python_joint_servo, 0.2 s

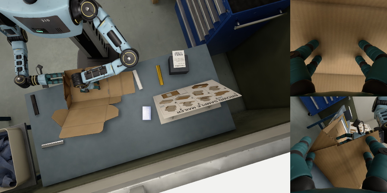R joints -12 17 -8 112 -89 87 121, 308 -38 89, -15 96 -22, 36 26 90, 105, tips 19 -61 132, 19 60 131, -19 63 130, -19 -61 131. L joints 63 44 -91 117 64 -81 -4, 362 123 17, 0 0 -100, -19 98 0, 75, tips 19 46 131, 19 -46 131, -19 -45 131, -19 45 131. Torso joints 704. Base. Camera 570 475 1110, -13 0 -99, 2 100 0
right.servo_j([-0.211, 0.295, -0.133, 1.949, -1.545, 1.526, 2.105])
right.gripper.move(0.105)
right.move_thumb(0.019, -0.061, 0.132)
right.move_index(0.019, 0.060, 0.131)
right.move_middle(-0.019, 0.063, 0.130)
right.move_ring(-0.019, -0.061, 0.131)
left.servo_j([1.102, 0.770, -1.592, 2.046, 1.112, -1.421, -0.067])
left.gripper.move(0.075)
left.move_thumb(0.019, 0.046, 0.131)
left.move_index(0.019, -0.046, 0.131)
left.move_middle(-0.019, -0.045, 0.131)
left.move_ring(-0.019, 0.045, 0.131)
torso.move(0.704)
base.move(0.000, 0.000, 0.000)

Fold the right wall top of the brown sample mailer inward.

right.servo_j([-0.273, 0.291, -0.119, 2.017, -1.596, 1.461, 2.122])
right.gripper.move(0.106)
right.move_index(0.019, 0.061, 0.131)
right.move_middle(-0.019, 0.059, 0.131)
left.servo_j([1.093, 0.765, -1.597, 2.025, 1.115, -1.411, -0.079])
left.gripper.move(0.076)
left.move_index(0.019, -0.047, 0.131)
left.move_middle(-0.019, -0.052, 0.131)
left.move_ring(-0.019, 0.049, 0.132)
